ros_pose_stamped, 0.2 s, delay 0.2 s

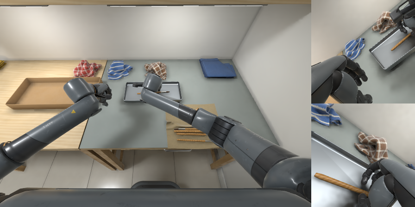R 650 10 10, 0 0 -100, 98 -19 0, 9, tips 17 29 107, 26 64 109, 6 44 75, -13 40 67. L 527 246 94, 0 0 -100, -100 0 0, 29, tips 17 -24 123, 26 -70 125, 6 -70 124, -13 -40 66. Base. Head 0 54. Camera 123 0 629, 58 0 -81, 0 -100 0
right_pose: {position: {x: 0.6504, y: 0.0095, z: 0.0100}, orientation: {x: -0.772, y: -0.636, z: 0.002, w: 0.000}}
right_gripper: {position: 0.0089}
right_thumb: {thumb_x: 0.0175, thumb_y: 0.0286, thumb_z: 0.1075}
right_index: {index_x: 0.0255, index_y: 0.0642, index_z: 0.1091}
right_middle: {middle_x: 0.0056, middle_y: 0.0437, middle_z: 0.0754}
right_ring: {ring_x: -0.0131, ring_y: 0.0403, ring_z: 0.0667}
left_pose: {position: {x: 0.5266, y: 0.2459, z: 0.0940}, orientation: {x: -0.707, y: 0.707, z: 0.001, w: 0.000}}
left_gripper: {position: 0.0295}
left_thumb: {thumb_x: 0.0166, thumb_y: -0.0241, thumb_z: 0.1232}
left_index: {index_x: 0.0256, index_y: -0.0701, index_z: 0.1247}
left_middle: {middle_x: 0.0056, middle_y: -0.0701, middle_z: 0.1244}
left_ring: {ring_x: -0.0131, ring_y: -0.0401, ring_z: 0.0664}
base: {forward: 0.0000, left: 0.0000, turn_left: 0.000}
head: {pan: 0.000, tilt: 0.949}

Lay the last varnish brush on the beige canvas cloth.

right_pose: {position: {x: 0.6501, y: 0.0095, z: 0.0026}, orientation: {x: -0.772, y: -0.636, z: 0.000, w: 0.000}}
right_gripper: {position: 0.0090}
right_thumb: {thumb_x: 0.0174, thumb_y: 0.0285, thumb_z: 0.1074}
right_index: {index_x: 0.0254, index_y: 0.0646, index_z: 0.1084}
right_middle: {middle_x: 0.0056, middle_y: 0.0439, middle_z: 0.0746}
right_ring: {ring_x: -0.0131, ring_y: 0.0402, ring_z: 0.0664}
left_pose: {position: {x: 0.5265, y: 0.2457, z: 0.0942}, orientation: {x: -0.707, y: 0.707, z: 0.001, w: 0.000}}
left_gripper: {position: 0.0294}
left_thumb: {thumb_x: 0.0167, thumb_y: -0.0239, thumb_z: 0.1232}
left_index: {index_x: 0.0253, index_y: -0.0697, index_z: 0.1247}
left_middle: {middle_x: 0.0056, middle_y: -0.0699, middle_z: 0.1245}
base: {forward: 0.0001, left: 0.0000, turn_left: 0.000}
